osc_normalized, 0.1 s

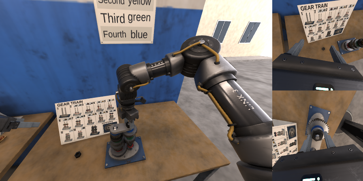R 477 -45 1042, 0 0 -100, -89 -46 0, 41. L 514 409 1116, 59 -27 -77, -41 -91 0, 88. Base. Head -11 30. Camera 139 -18 1448, 85 -17 -50, -20 -98 0

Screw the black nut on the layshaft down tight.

[0.007, -0.048, 0.067, -0.025, -0.016, 0.057, 0.14, 0.000, -0.038, -0.077, 0.014, 0.033, 0.000, -0.61, 0.000, 0.000, 0.000, 0.000, 0.000]
